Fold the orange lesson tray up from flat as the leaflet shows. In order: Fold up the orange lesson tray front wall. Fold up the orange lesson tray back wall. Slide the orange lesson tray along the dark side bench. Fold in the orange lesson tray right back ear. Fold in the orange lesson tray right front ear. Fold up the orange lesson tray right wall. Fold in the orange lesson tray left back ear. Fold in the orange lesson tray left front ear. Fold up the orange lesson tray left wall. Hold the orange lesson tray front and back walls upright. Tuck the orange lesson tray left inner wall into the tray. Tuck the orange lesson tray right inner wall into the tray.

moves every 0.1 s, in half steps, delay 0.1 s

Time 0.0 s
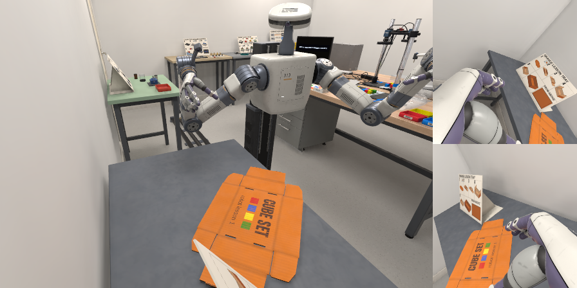C528 R490565449569555454447496415096t515488623i521606624m504606625r487607622l472604602e467615528 L655549423411533468465495594096t515512623i521394624m504394625r487393622l472396602e685601508

hold
R500494500 L500494500
R500482500e500482500 L500482500e500482500
R500466500e501466502 L500466500e500466500
R500454500e499454498 L498452501e499454498
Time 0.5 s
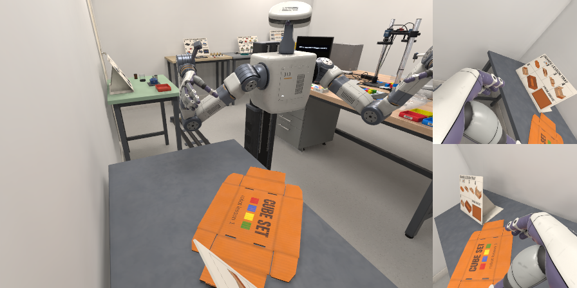C528 R490562449569555453447496415096t515488623i521606624m504606625r487607622l472604602e466614527 L655546422411532468465495594096t515512623i521394624m504394625r487393622l472396602e685600508

R500448500e496450495 L498448501e501450497
R500448500e496450495 L500450500e501450497
R500454500e497454499 L502456499e500456500
R500460500e501460502 L500460500e500458500
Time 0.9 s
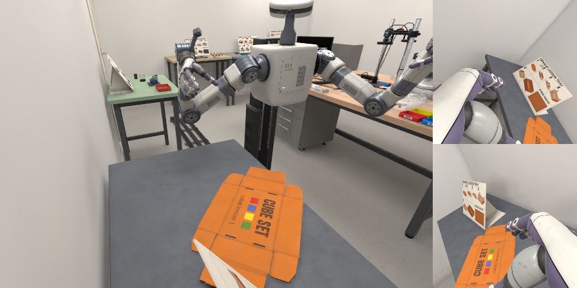C528 R490551449569555453447496415096t515488623i521606624m504606625r487607622l472604602e466603527 L655535423411533468465495594096t515512623i521394624m504394625r487393622l472396602e685589507

R500464500e503464503 L500464500e499462503
R500474500e509470507 L500474500e498470505
R500488500 L500488500
hold
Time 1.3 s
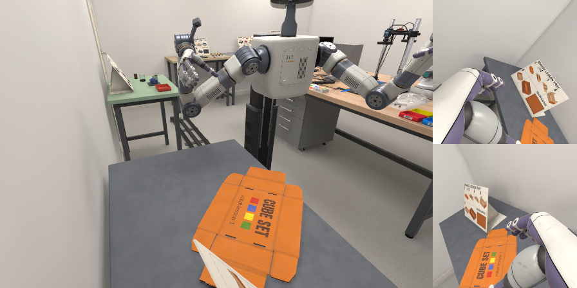C528 R490544449569555454447496415096t515488623i521606624m504606625r487607622l472604602e466595528 L655528423411533468465495594096t515512623i521394624m504394625r487393622l472396602e685581508

hold
hold
hold
B500500499
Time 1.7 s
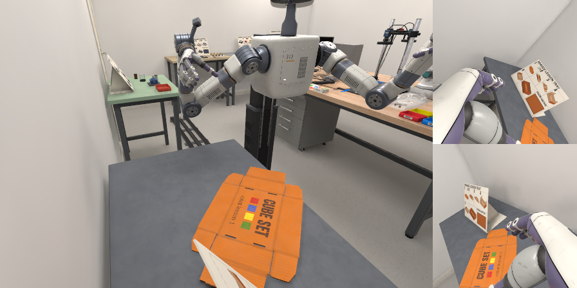C528 R490544449569555454447496415096t515488623i521606624m504606625r487607622l472604602e467595528 L655529423411533468465495594096t515512623i521394624m504394625r487393622l472396602e685581508

B500500494
B500500485
B500500474
B500500464
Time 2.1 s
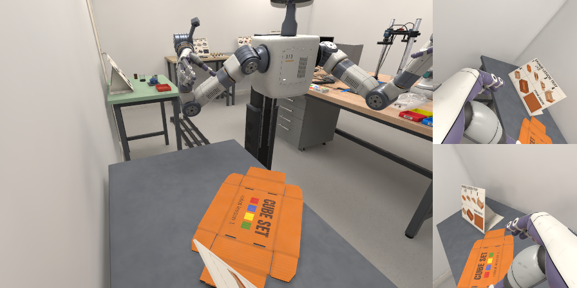C528 R487544452568555451444496417096t515488623i521606624m504606625r487607622l472604602e466595530 L651528420410532471468495595096t515512623i521394624m504394625r487393622l472396602e684581506

B500500455
B500500446
B499500439
B499500433
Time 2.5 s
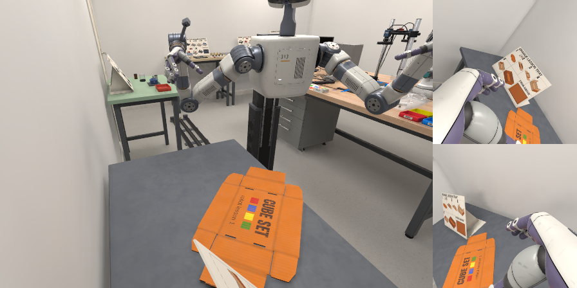C528 R472544467560555442432496426096t515488623i521606624m504606625r487607622l472604602e463595545 L629528411407532485482495598096t515512623i521394624m504394625r487393622l472396602e675581492

B500500428
B500500423
B500500423
B500500421
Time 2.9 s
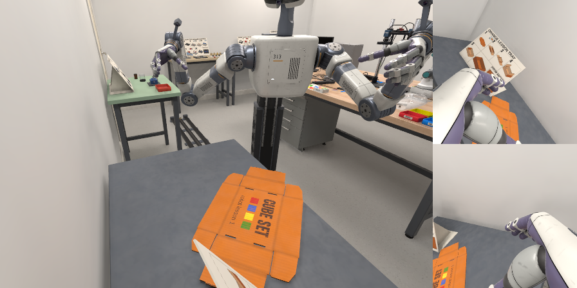C528 R453544493546555430418496443096t515488623i521606624m504606625r487607622l472604602e462595571 L594528404406533506505495600096t515512623i521394624m504394625r487393622l472396602e658581473

B500500422
B500500424
B500500428
B500500433
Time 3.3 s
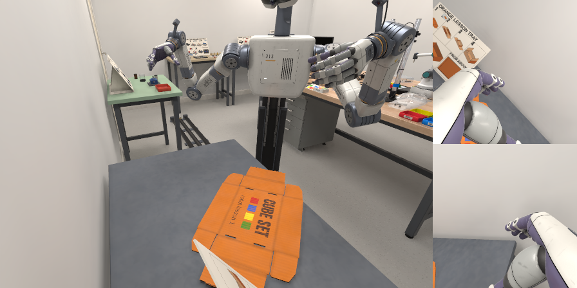C528 R441544525528555421407496464096t515488623i521606624m504606625r487607622l472604602e468595599 L556528405410533528529495596096t515512623i521394624m504394625r487393622l472396602e634581456

B500500439
B500500444
B500500453
B500500462
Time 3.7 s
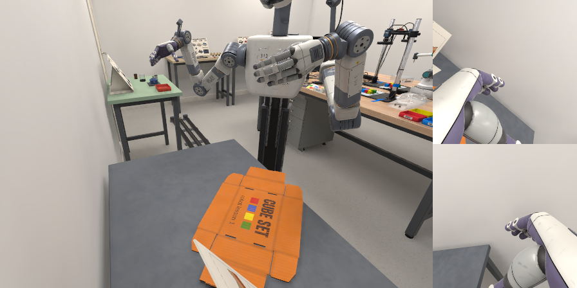C528 R436544550513555417402496482096t515488623i521606624m504606625r487607622l472604602e477595619 L529528411416533544545495589096t515512623i521394624m504394625r487393622l472396602e613581448

B500500472
B500500482
hold
hold
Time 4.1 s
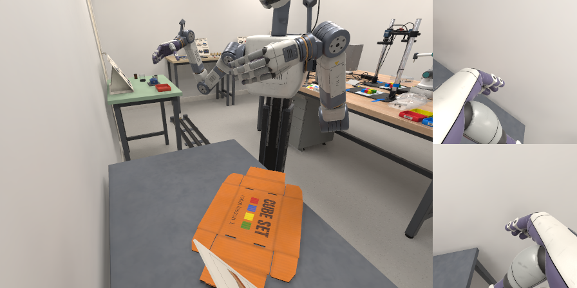C528 R436544561507555417401496489096t515488623i521606624m504606625r487607622l472604602e483595628 L517528415420533550552495585096t515512623i521394624m504394625r487393622l472396602e603581445

hold
hold
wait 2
Li499500500m500505500r500501500
Li497500500m500529496r500518501l500505503
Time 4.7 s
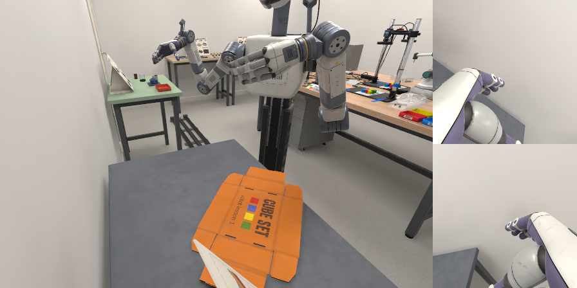C528 R436544561507555417401496489096t515488623i521606624m504606625r487607622l472604602e483595628 L518528415420532550552495586096t515512623i521394624m504394625r487393622l472396602e603581445

Li496500500m501553477r501547490l503533506
Li495500500m502552460r502562461l507560489
Lm502530456r502543450l507556460
Lr501516459l502528455
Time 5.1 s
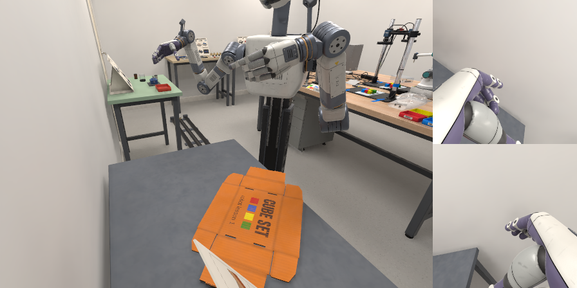C528 R436544561507555417401496489096t515488623i521606624m504606625r487607622l472604602e483595628 L518528415420532550552495586074t515512623i516395624m505452594r489454597l477446601e603581445

Lm500501489r501502481
Lm500500497l501500492
Lr500500498l501500498
Ri499500500m500496500 Lr500500499l501500498
Ri497500500m500476497r500484501l500495502 Ll500499497
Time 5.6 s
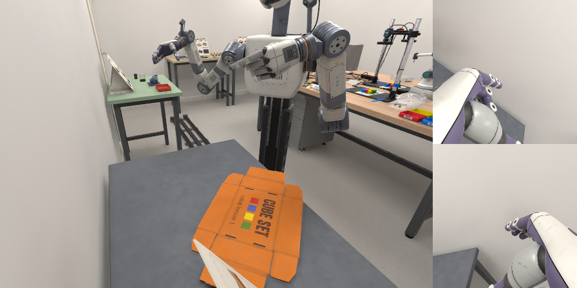C528 R436544561507555417401496489096t515488623i521606624m504606625r487607622l472604602e483595628 L518528415420532550552495586072t515512623i515395624m506456575r490460567l479462563e603581445

Ri496500500m501450480r500456492l502471507 Ll500500498
Ri495500500m502446456r502439465l506442491 Ll500500499
Rm502467457r503454448l507443463
Rm501489475l505469455
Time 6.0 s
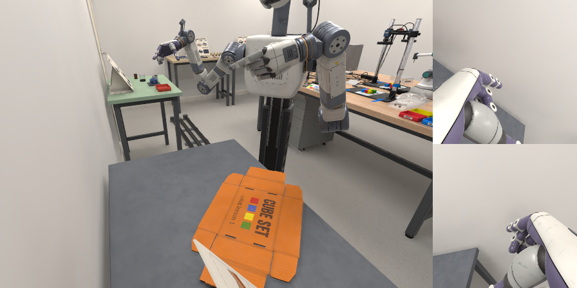C528 R436544561507555417401496489077t515488623i517605624m505555603r488559611l474570608e483595628 L518528415420532550552495586072t515512623i515395624m506456575r490460566l479461560e603581445

Rm500498493l501493471
Rm500499495l500500490
Rr500501496l500500495
R501504493501498502500t500505502i500490502r500501496l500501496 L500504500t500495502i500510502
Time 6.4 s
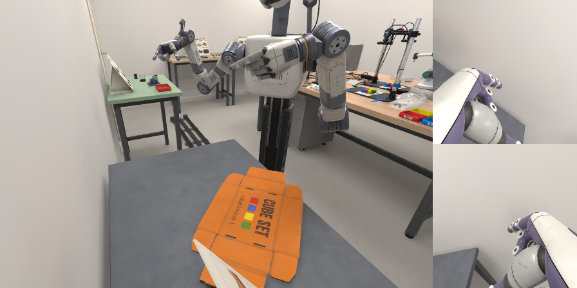C528 R436544561507555417401496489072t515488623i515605624m506544577r490540570l479538564e483595628 L518528415420532550552495586072t515512623i515395624m506456575r490460566l479461560e603581445

R513518460499490509500t500512501i500483498 L499520494491498495500t500488501i500517498
R524534424497480519500t500512501i500484496 L502540488483498490500i500516496
R532542406497474523500t500511498i500494497 L503550486479498487500t500489499i500513488
R534542405498474525500t500508496i500498497 L505552485479496487500t500490494i501512485
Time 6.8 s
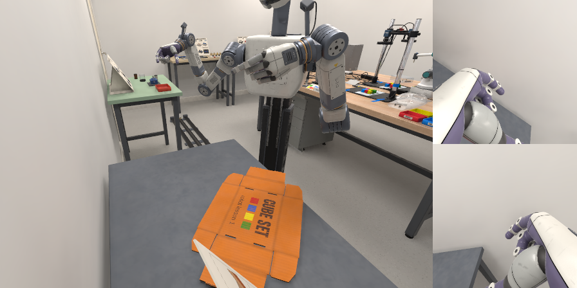C528 R439548553509555417402489482052t515498625i515588623m506544574r490540566l479539560e485599626 L518533414421538547551499586053t515502624i515412623m506456575r490460566l479461560e604582445

R533542408498474525500t500505496 L503550488479496487500t500488487i501510489
R531542409498474525500t500504500i500497500 L502550488479498487500t501489484
R530544407498474525500t500510502i501490499m500500498r500500498l500500498 L502550488477498488500t501489488
R533546403498474525500t500500497i500500499m501500500r500499500l501500500 L501550487477498488500t499499500i501504499
